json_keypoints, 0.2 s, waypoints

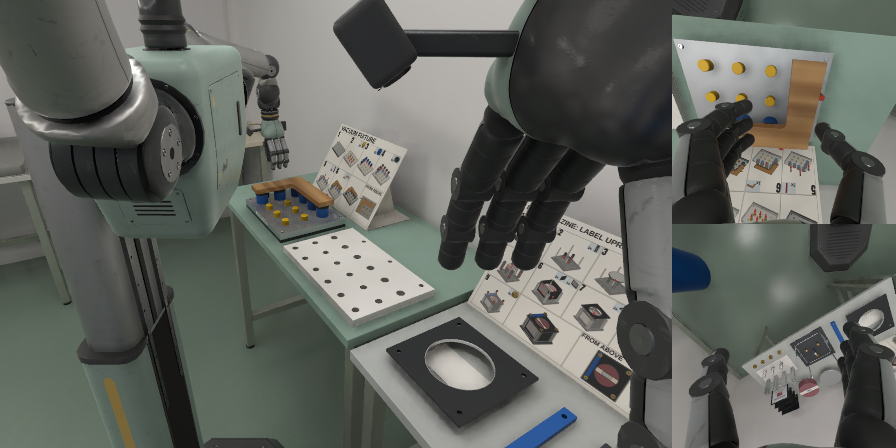R 402 -537 499, 0 0 -100, 0 100 0, 126, tips 0 -75 145, 23 74 147, 0 74 147, -23 74 147. L 98 714 176, 3 1 -100, -50 87 -1, 72, tips 0 46 145, 23 -44 147, 0 -44 147, -23 -43 147. Base. Camera 306 -680 622, 1 89 -45, 100 0 1
{"right": {"points": [401.8, -536.6, 619.3, 401.6, -609.7, 499.3, 401.6, -463.6, 499.3], "thumb": [0.0, -75.3, 145.1], "index": [23.0, 73.6, 146.7], "middle": [0.0, 73.6, 146.7], "ring": [-23.0, 73.6, 146.7]}, "left": {"points": [94.3, 712.8, 295.5, 74.5, 753.8, 175.3, 120.6, 673.7, 175.8], "thumb": [0.0, 45.9, 144.8], "index": [23.0, -43.7, 146.6], "middle": [0.0, -44.1, 147.1], "ring": [-23.0, -43.2, 147.0]}, "base": [0.0, 0.0, 0.000]}

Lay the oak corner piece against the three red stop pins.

{"right": {"points": [402.1, -537.0, 619.2, 402.0, -610.0, 499.2, 402.0, -463.9, 499.2]}, "left": {"points": [94.3, 697.0, 315.6, 71.9, 737.0, 195.4, 118.2, 656.6, 195.9], "index": [23.0, -43.5, 146.5], "middle": [0.0, -44.5, 147.1], "ring": [-23.0, -43.5, 147.0]}}
